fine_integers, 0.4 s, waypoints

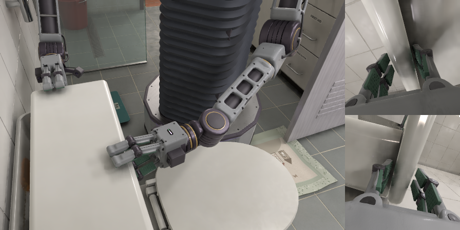R 678 -203 261, 69 72 2, -1 -2 100, 54. L 797 75 263, 82 -57 0, 0 0 -100, 54. Camera 1082 312 737, -68 -29 -68, -43 90 4
67774,-20262,26107,7112,17498,17967,5395,79652,7491,26287,-8548,16371,-16414,5393

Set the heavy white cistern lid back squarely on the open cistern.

64549,-22056,26133,7802,17135,17281,5397,75232,9294,26258,-7767,17150,-17161,5395
